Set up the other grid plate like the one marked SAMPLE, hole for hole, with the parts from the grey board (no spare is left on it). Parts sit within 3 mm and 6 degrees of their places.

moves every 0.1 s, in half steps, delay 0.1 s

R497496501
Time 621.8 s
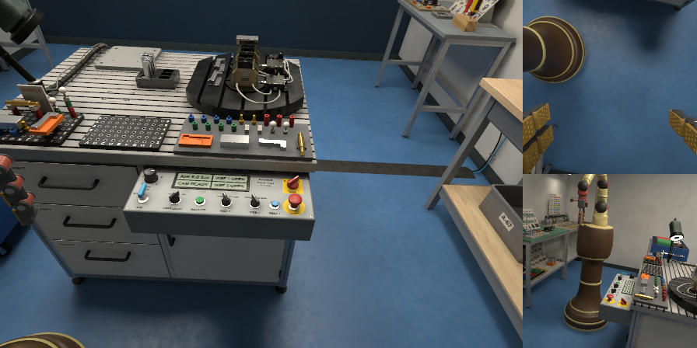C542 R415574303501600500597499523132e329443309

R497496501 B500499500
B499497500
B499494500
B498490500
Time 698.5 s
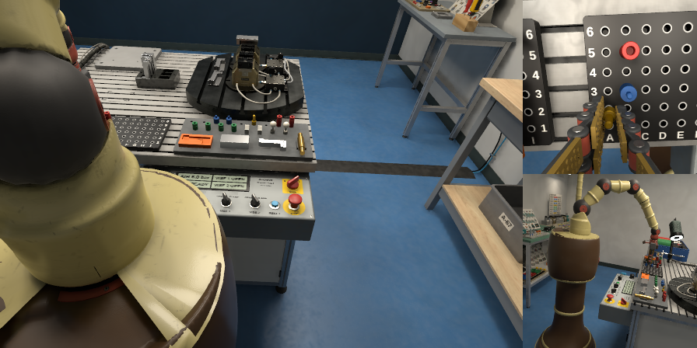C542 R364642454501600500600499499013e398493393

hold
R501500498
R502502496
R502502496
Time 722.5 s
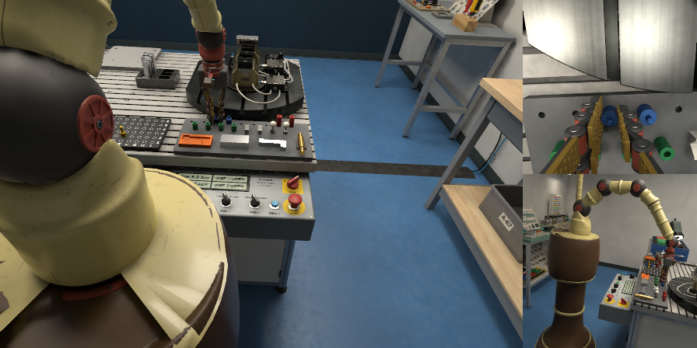C542 R462644479501600499600499499018e453498407

R499470497
R497458497
R493444495
R486440492
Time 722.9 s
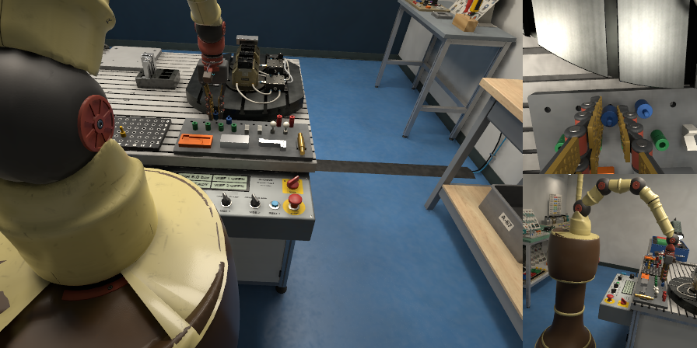C542 R462639479501600500600499499018e453494406

R465448485
R439466475500500500500
R417482465
R405490463
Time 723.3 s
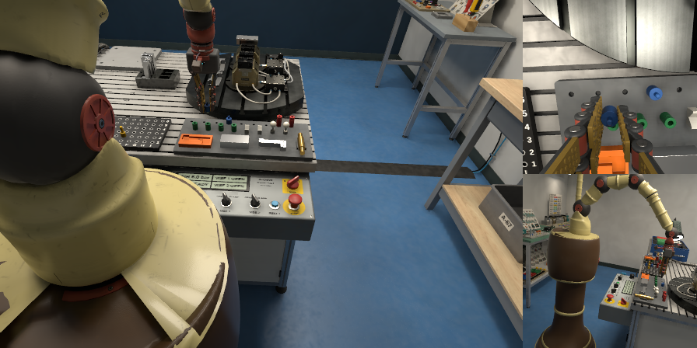C542 R453630476501600500600499499018e449486402

R400498458
R400498458
R402498459
R403498457
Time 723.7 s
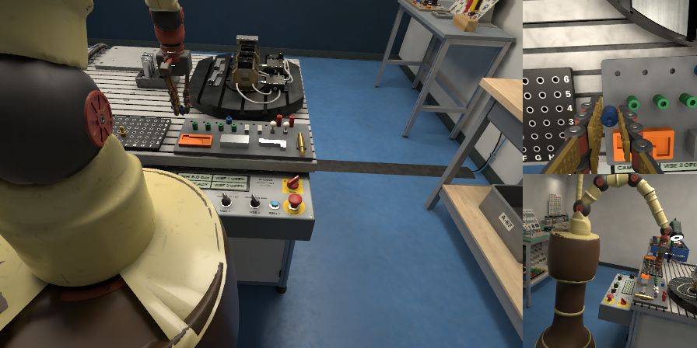C542 R434630468502600500600498499018e438482398

R402496459
R400496458
R400496458
R401498457
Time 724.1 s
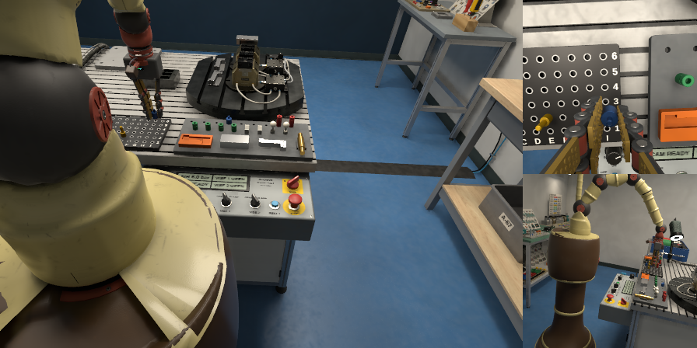C542 R413630460502600500600498499018e427480394

R400498458
R402498459
R408500461
R417504465
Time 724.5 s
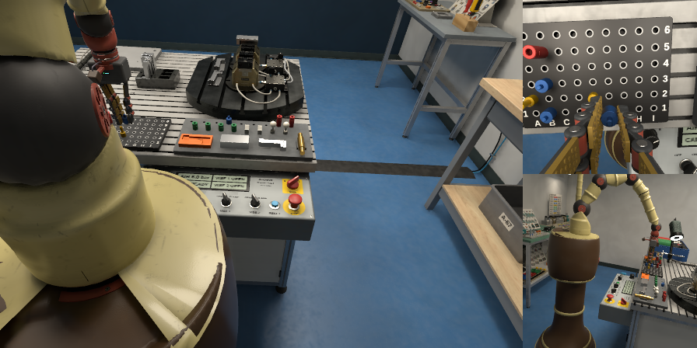C542 R393630451502600500600498499018e416479390

R443520476
R471536486
R493544495
R500542500
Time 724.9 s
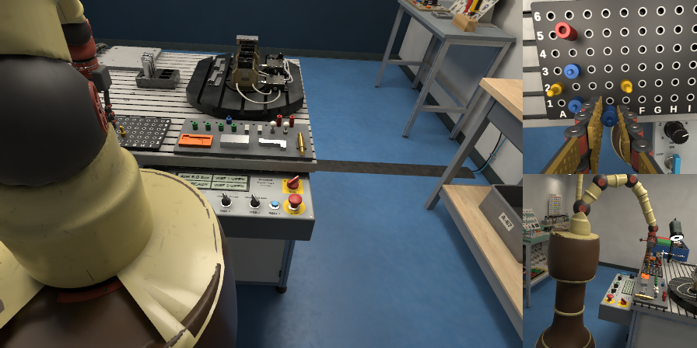C542 R383636447502600500600498499018e408482389

R503528499
R502518496
hold
hold
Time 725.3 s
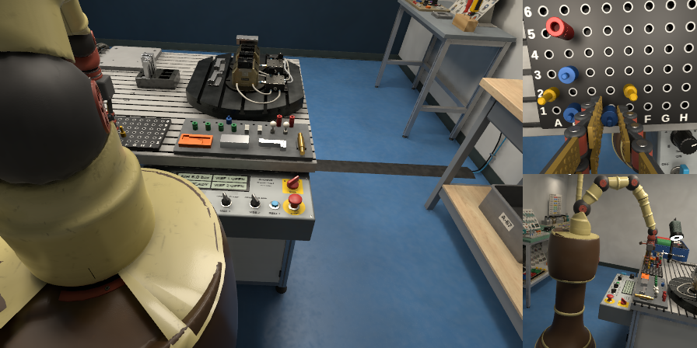C542 R382642447501600500600499499018e407486391

hold
hold
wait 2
R505498498
R507498499
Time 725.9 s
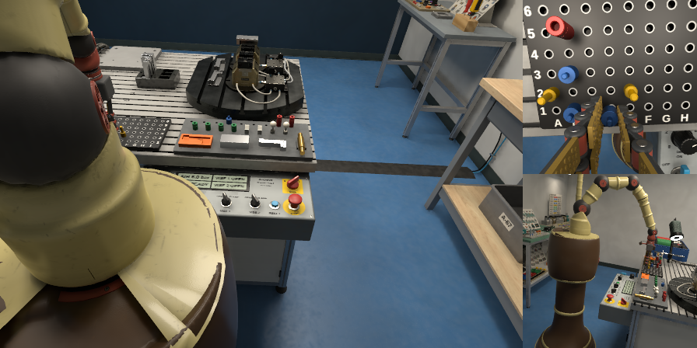C542 R382642447501600500600499499018e407487391

hold
hold
hold
hold
R503496499
